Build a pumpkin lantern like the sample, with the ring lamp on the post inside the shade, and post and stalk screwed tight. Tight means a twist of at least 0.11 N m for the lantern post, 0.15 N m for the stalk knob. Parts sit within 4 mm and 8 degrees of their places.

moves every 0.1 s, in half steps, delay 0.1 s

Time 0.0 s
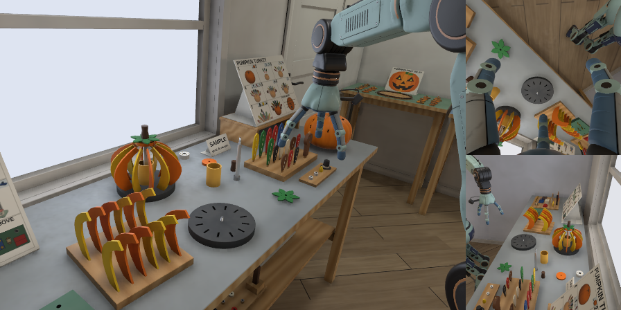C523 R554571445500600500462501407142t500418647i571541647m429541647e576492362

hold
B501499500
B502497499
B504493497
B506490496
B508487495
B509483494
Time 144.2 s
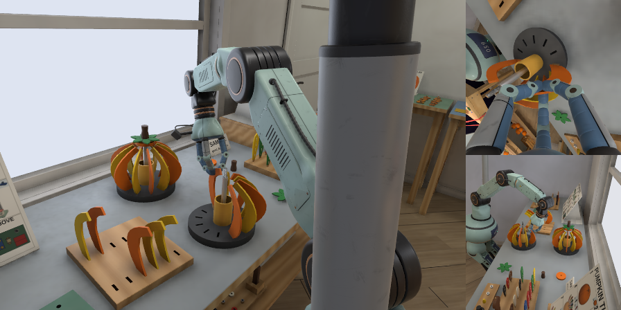C523 R492605464522590463521533592001t500491645i506501644m490506646e510525409

R500512498
R500508498
R500504500
hold
Ri485498492m517487488
hold
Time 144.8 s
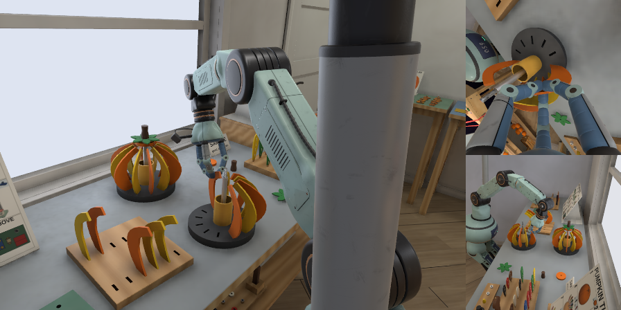C523 R492607464522590463520533592001t500492645i506501644m490505646e510526410

Rt500506497i492499496m510493494
Rt500501500i499500500m501499500
Rt500498500i502501500m498501500
Rt500496500i503502500m497502500
Rt500496499i504502499m497502499
Rt500497500i503502500
Ri504503501
Rt500497501i504504502m499501500
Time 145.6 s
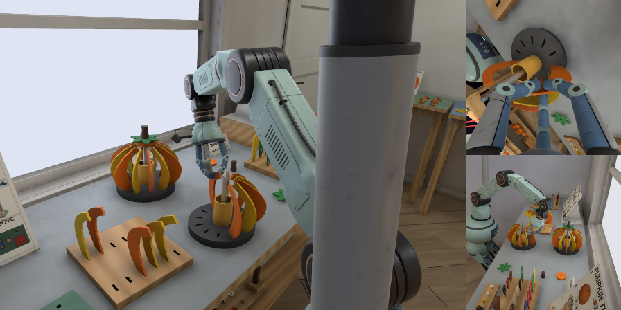C523 R492607464522590463520533592010t500487645i510503644m486508646e510526410

R498492502t500497501i504504502
R495476509t500497501
R489464508t500497501i503502501m499501500
R481464497500496500500
R470468472498492500500i502501500
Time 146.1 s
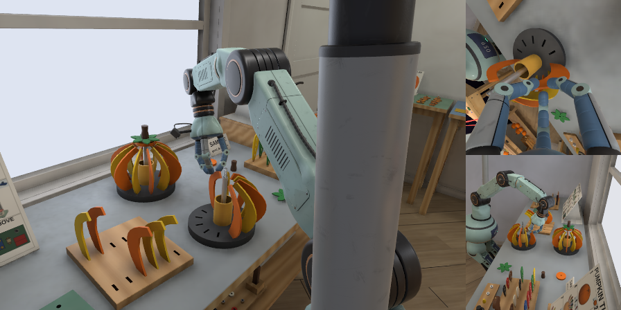C523 R490602465522590463521533592018t500483646i514508646m485509646e510526410

R457474438496486499500i501501500m499500500
R446484409497482496500
R444496395497478496500
R445506389498476498500
R448512390496476499500
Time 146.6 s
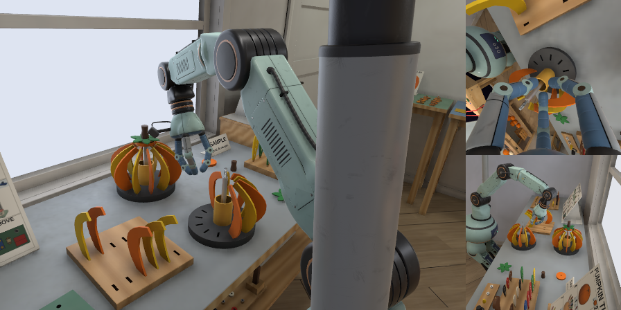C523 R479597447529589465507534594021t500482647i516509646m484509646e504516397

R446514391492476499500
R446512395490476501500
R452508406488478502500
R460504423488482502500
R474506445490486503500
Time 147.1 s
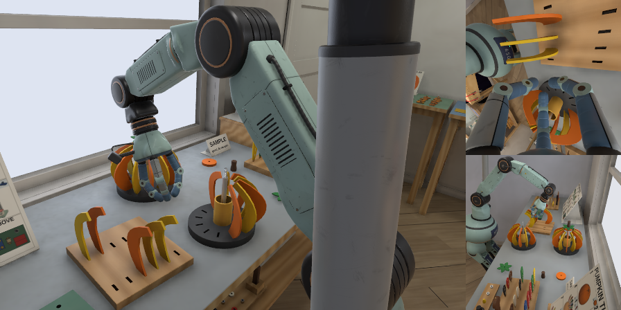C523 R465600418537587467486540591021t500482647i516509646m484509646e498509383

R489512469494492503500
R500512486
hold
hold
hold
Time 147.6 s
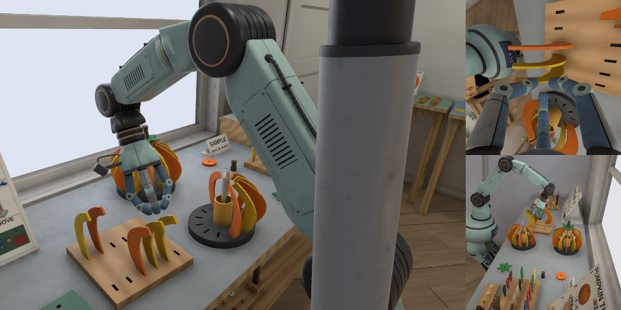C523 R462602409538586466480543588021t500482647i516509646m484509646e497509380

R505514495498500500500
R512528488496502501500
R514530486
R511524490t500505500i496498500m504498500
R505514495
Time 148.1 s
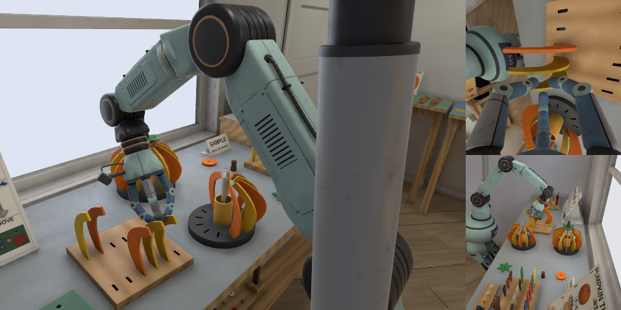C523 R464607407537586464480545587021t500482647i516509646m484509646e497509381

R502506498t500505500i496498500
Rt500505500i496498500m504498500
Rt500505500i496498500m504498500
Rt500505500i496498500m504498500
Rt500500499i495497500m500500499
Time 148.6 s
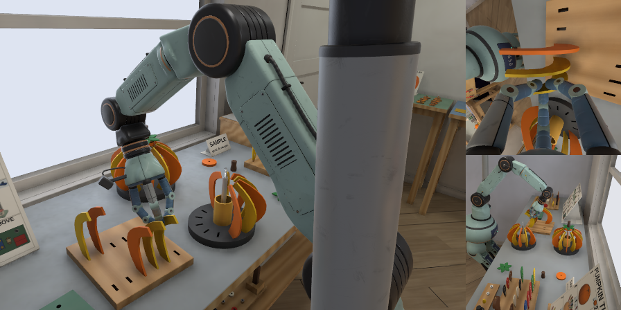C523 R464608407537586464480545587008t500489647i511506647m489507647e497509381

Ri495497500
Rt500499499i495497499m500500499
Rt500503499i496498497m504497498
Rt500508497i491495494m511494495
Rt500513494i485492489m517490490
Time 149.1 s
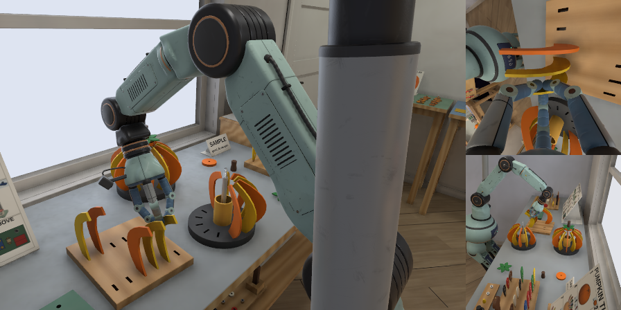C523 R464608407537586464480545587005t500490646i506503646m488507646e497509381

R500496500t500513493i484491489m519490489
R500484500i484492489m518490489
R502472502
R508472511502498500500
R514476526504498497500
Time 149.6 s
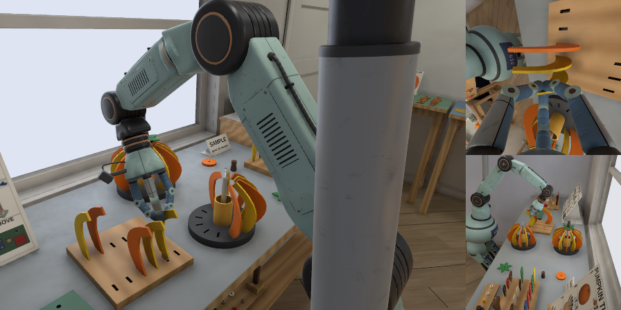C523 R465604407537586465480545587001t500492645i506502646m490506646e498508380

R524480553506496497500
R532484580505494495500
R530488597505492493500
R527488605505492493500
R528492607503492495500
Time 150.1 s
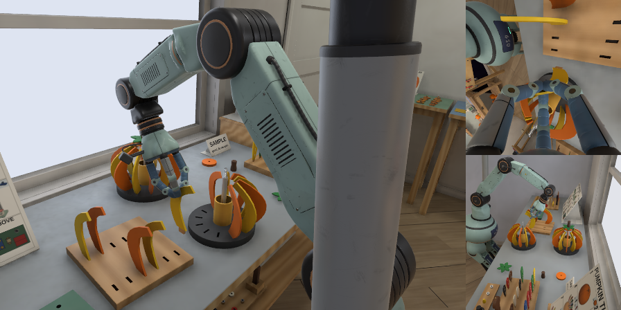C523 R472600427542586470477542588001t500492645i506502646m490506646e499510385

R532494607501492496500
R537498600
R539504589
R534510566502498500500
R524516541502498502500
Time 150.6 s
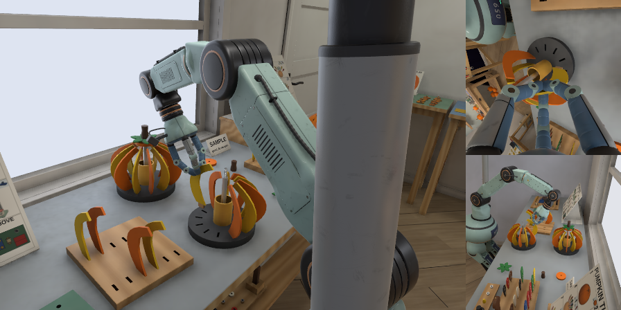C523 R481599453545585473475542587001t500492645i506502646m490506646e500522400

R513520518
R505522505
hold
R500504500
hold
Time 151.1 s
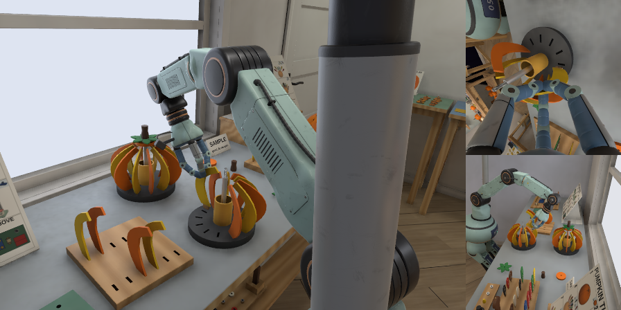C523 R484603457545585474474541588001t500492645i506502646m490506646e500525403

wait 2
R496502499498500500500
R493506497496500503500
R495508497
R500506498
R500504500
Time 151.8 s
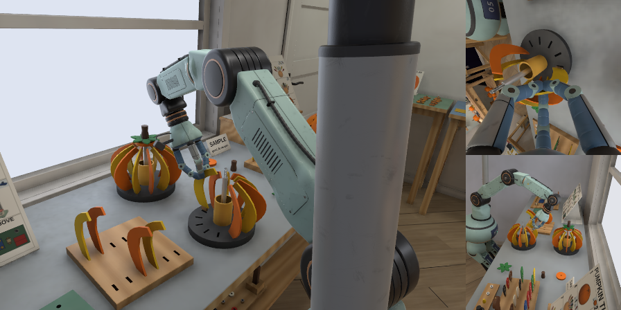C523 R483604457544586472473542587001t500492645i506502646m490506646e500526404

R500504500
R500504500
R500504500m517490489
R500506502498500502500
R503508504496500503500
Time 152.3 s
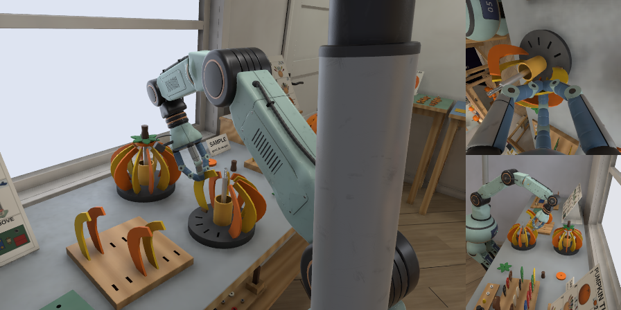C523 R483605457544586472473542587001t500492645i506502646m490506646e500526404

R503510504
R500512502498500500500
R500512500
R500508500
hold
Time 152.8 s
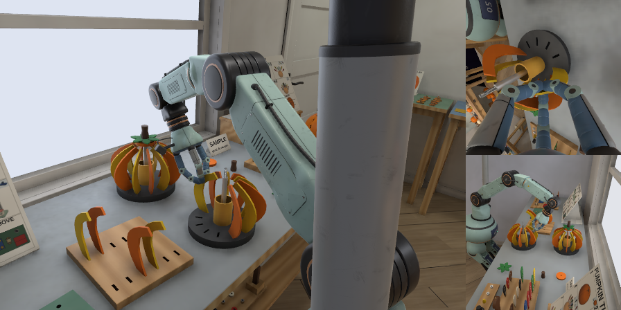C523 R483608457543585470473543586001t500492645i506502646m490506646e500528405

hold
R502502500t500508496i489494493m512493493
Rt500502499i497498498m504498498
Rt500499500i501501500m499501500
Rt500497500i503502500m497502500
Rt500495500i506504500m496503500
Rt500493500i507505500m495503500
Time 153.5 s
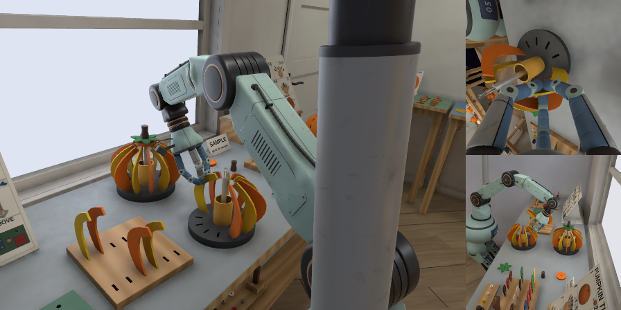C523 R483609457543585470473543586007t500490646i508503646m487507646e500528405

Rt500494501i506505501
Rm500500501
R498496500i502502501
R491484505t500499500m502499500
R483472509t500498500i502501500m500500499
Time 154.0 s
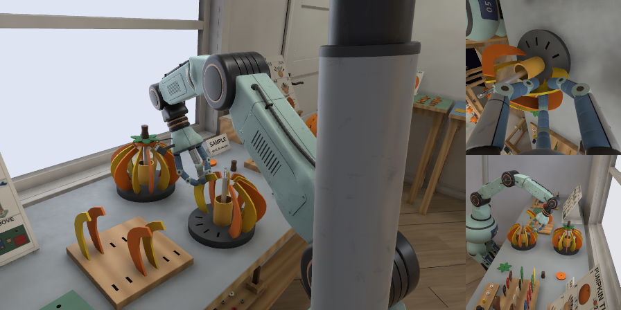C523 R483608457543585470473543586018t500483647i514508646m484509647e500528405

R476472503500500502500
R466478489
R447484467501502504500
R426488448501504506500
R411490432501506506500
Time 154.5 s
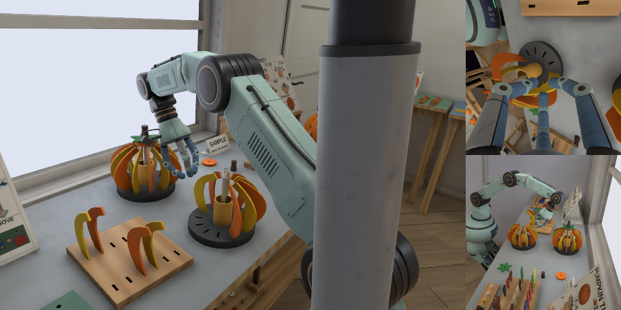C523 R472602454540587471473542586021t500481647i516509646m484509646e497529404

R406492425501508508500
R406492425501508508500
R406490425501508508500
R406490423503506506500
R408490424503504504500
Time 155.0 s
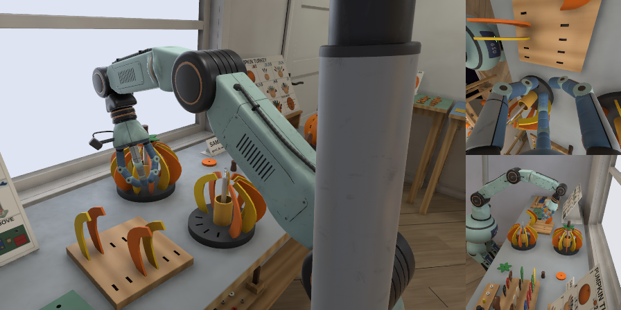C523 R447599433533589470476539589021t500481647i516509646m484509646e488527394

R410492426501504504500
R415494431501502504500
R431498443
R451504455500500500500
R476510471
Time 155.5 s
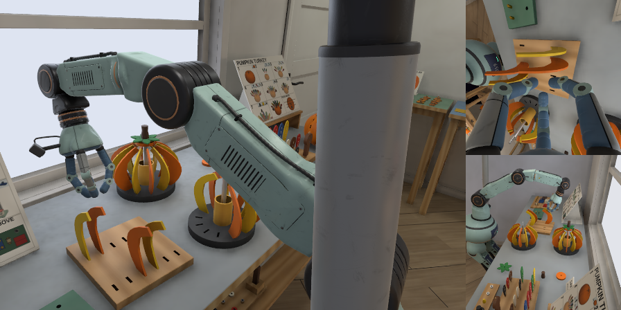C523 R425598415531591471477537590021t500481647i516509646m484509646e478532386

R494514487
hold
hold
R500502500
R506516497
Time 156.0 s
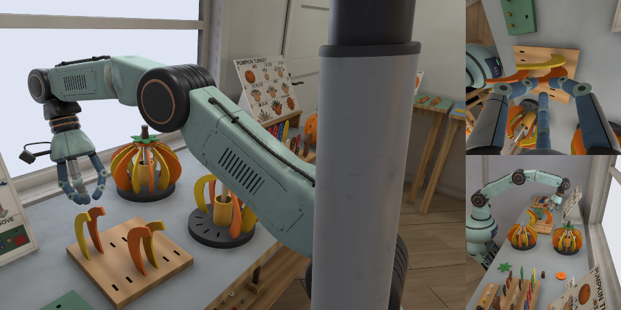C523 R423600412531590471477537590021t500481647i516509646m484509646e476533384

R511528494
R513532492
R509528493t500505500i496498500m503498500
R505516495
Rt500505500i496498500
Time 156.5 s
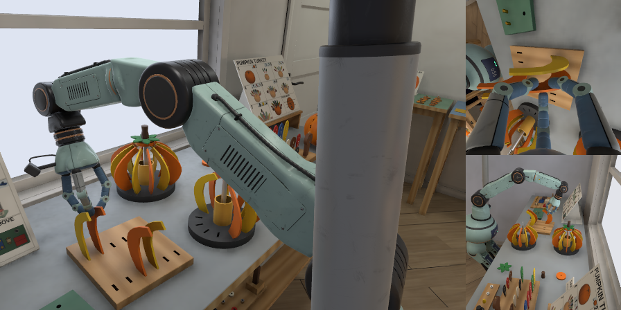C523 R425607411531590471477537590018t500484647i515509646m485509646e477531384

Rt500505500i496498500m504498500
R500500500502500500500t500505500i496498500
Rt500505500i496497500m504498500
Rt500505500i496497500m499500500
Rt500499500i495497500
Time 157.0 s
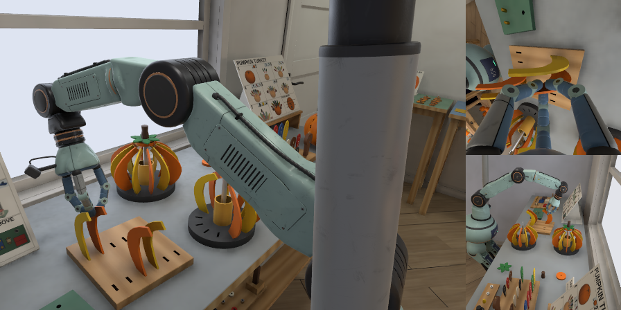C523 R426607410531591472477536590007t500490647i510505647m488507647e478530383

Ri495498500
Rt500504498i497499498m504498498
Rt500510496i491495494m511494495
Rt500515493i485492489m517491491
R500496500t500515492i483491488m518490489
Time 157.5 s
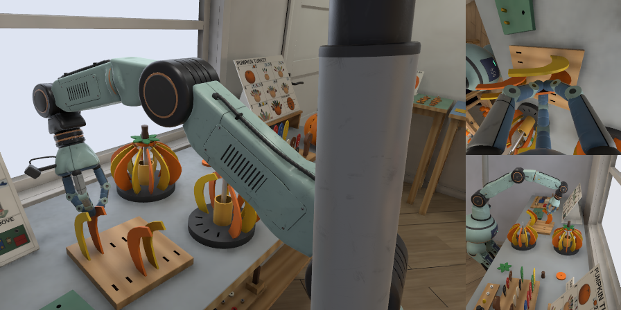C523 R426607410531591472477536590003t500493646i506504646m488507646e478530383

R500484500
R500474502
R509472507500498500500
R523476517500494500500
R547480532500484502500
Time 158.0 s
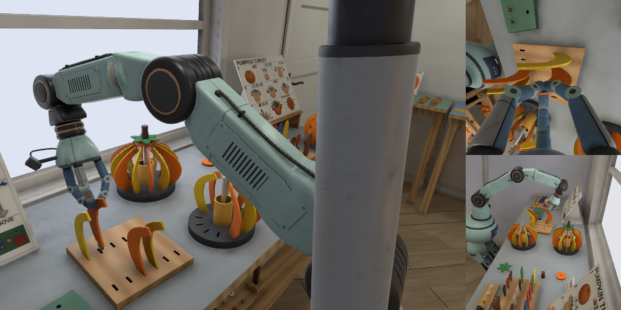C523 R427602412531591472476536590001t500494646i506504646m489507646e479528383

R569482546502476500500
R585484556504470499500
R590486562504464499500
R594490561504460497500
R596494563505458495500
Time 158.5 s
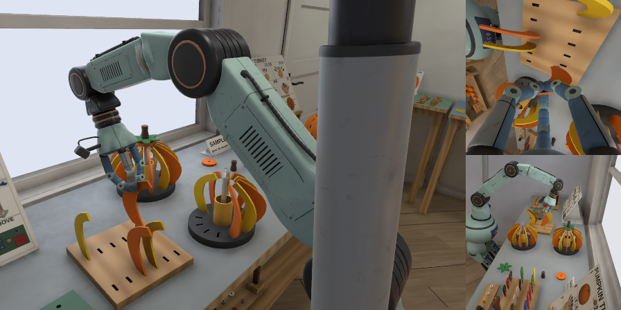C523 R448597426537591483453534581001t500494646i506504646m489507646e489518384

R596498563505462495500
R592500561505468495500
R587500558504474497500
R578502549504482497500
R560506538504490497500
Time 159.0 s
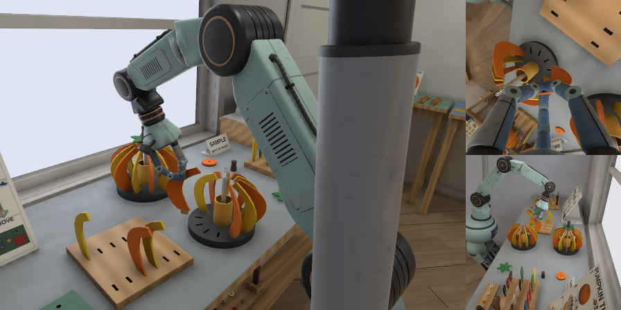C523 R473597442542591498431533565001t500494646i506504646m489507646e500509384

R538510527
R518516514502498500500
R507520505
R500514500
hold
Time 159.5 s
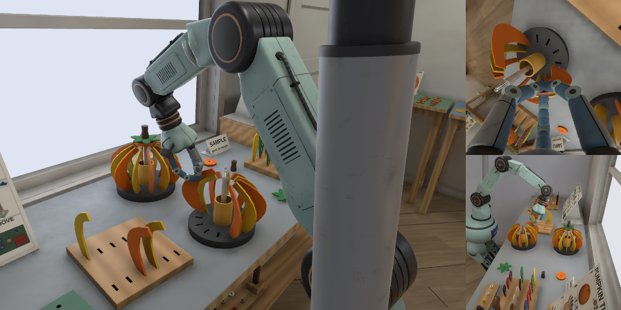C523 R480601447543590501429533563001t500494646i506504646m489507646e504508386

hold
R500500500
hold
R499504496498498500500
R499506494496496501500
R499506496
R500504498
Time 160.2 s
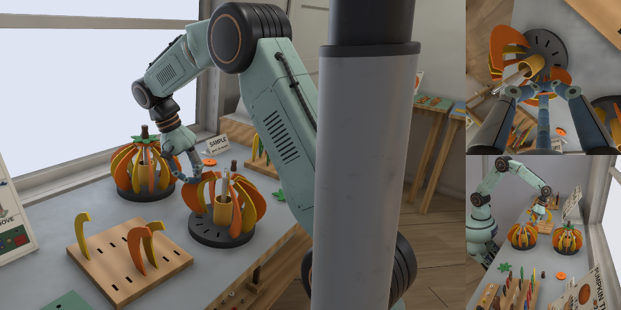C523 R480602447543590500428534561001t500494646i506504646m489507646e503508386

R500504500
R500504500
R500504500
R500504500498500500500
R500508502
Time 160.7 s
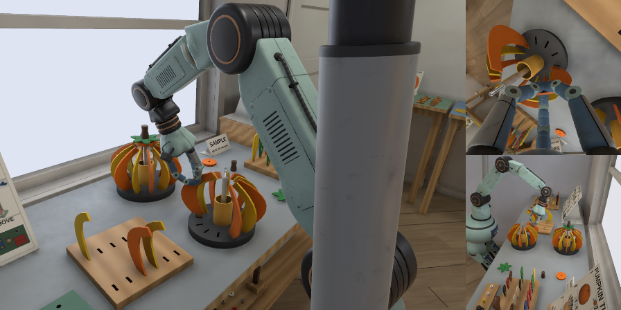C523 R480603446543590500428534561001t500494646i506504646m489507646e503508386

R501512504496500501500
R500498500498500500500i485491489
hold
R502500500
hold
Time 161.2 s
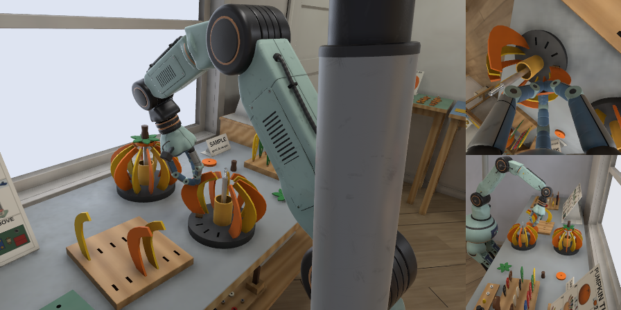C523 R480603447542591499428534560001t500494646i505503646m489506646e503509387

hold
hold
R500494502498500500500
R500490502
hold
hold
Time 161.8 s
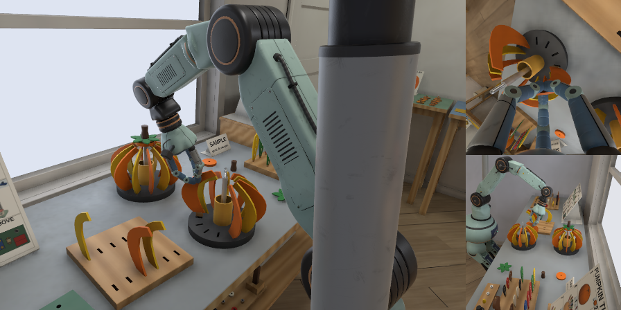C523 R480602447542591498428535560001t500494646i506503646m489506646e503509387

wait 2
R498500500
R496502501500502500500
hold
R498504500
R500504500
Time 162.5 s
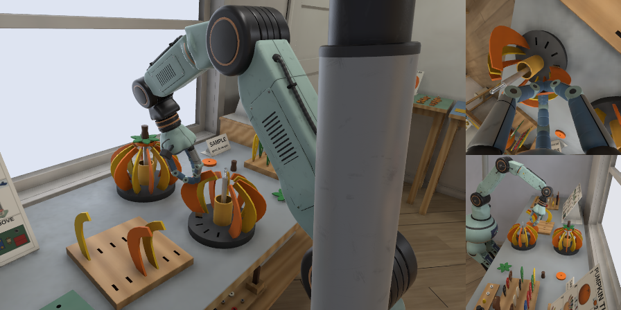C523 R480602447542591497429535561001t500494646i506503646m489506646e503509387

R500504500
R500504500
R500506500
R502508500500500502500
R502510502
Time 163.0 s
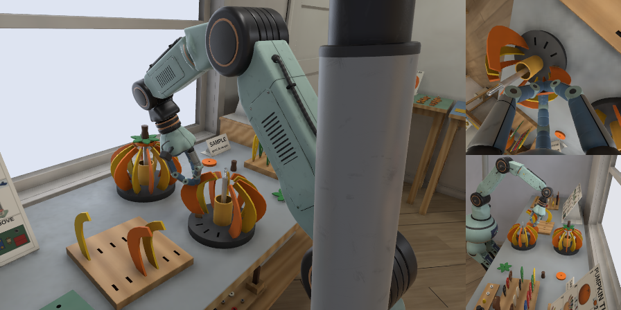C523 R480603447542591497429535561001t500494646i506503646m489506646e502509387

R502510502500500502500
R502512500
R500510500
R500504500
hold
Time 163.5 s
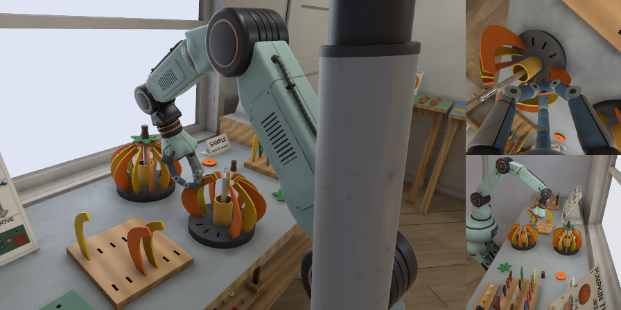C523 R480606447541591498428534561001t500494646i506503646m489506646e503510388

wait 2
Rt500508495i490494493m513493493
Rt500498499i500500498m504498498
Rt500490501i508504501m497502501
Rt500489501i509505501m496503501
Rt500489501i508506502m496503501
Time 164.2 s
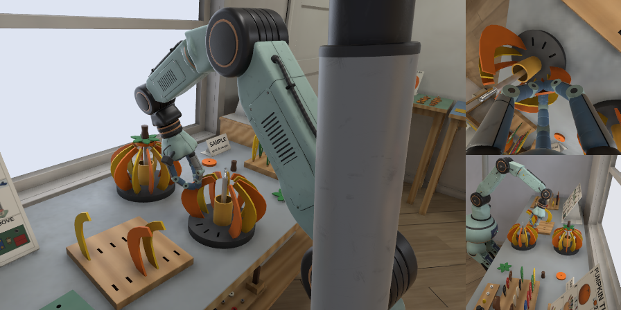C523 R480606447541591498428534561005t500491646i508504645m488507646e503510388

Rt500495500
Rt500499500i502501500m499500500
R498498500
R492486501t500501500
R486472500i501501500
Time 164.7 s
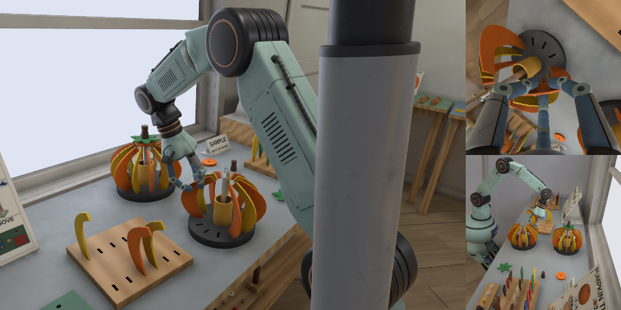C523 R480606447541591498428534561020t500482647i515509647m484509647e503510388

R482470490500504500500
R477478481498508498500t500499500
R467488454495520495500
R455496428495534493500m500501500
R449500410492546489500
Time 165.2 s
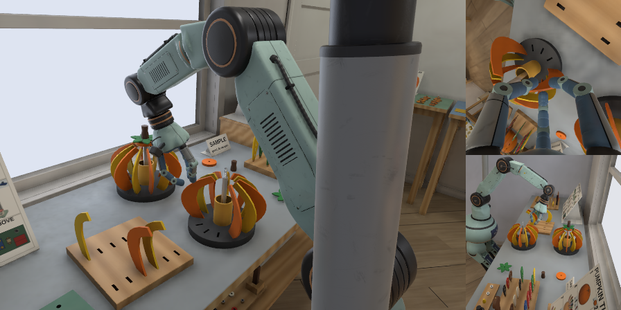C523 R474600442542590493434536566021t500481647i516510647m484509647e501510386

R445502401488552486500
R445502401488548484500
R447502403488544486500
R455504416490534489500
R466506434493524491500
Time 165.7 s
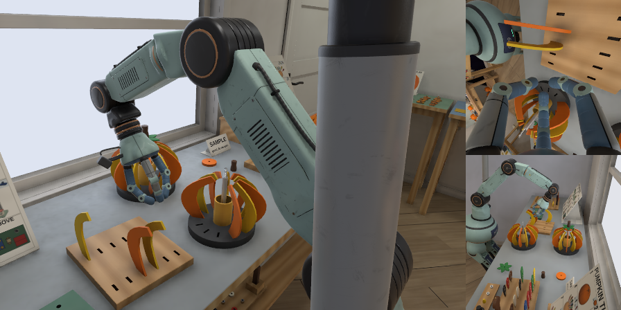C523 R460600415545583467471548583022t500481647i516510647m484510647e493514384

R483510456495514495500
R499516476
R503510490498502500500
R502504498
hold
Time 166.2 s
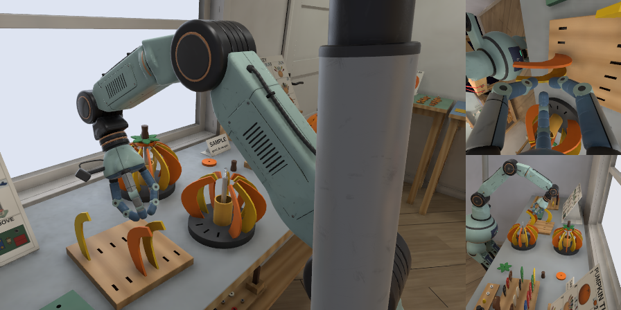C523 R456603404544580460483551584022t500481647i516510647m484510647e490515382

hold
R507512493
R514524486498500500500
R516526484
R512524488t500505500i496497500m505497500
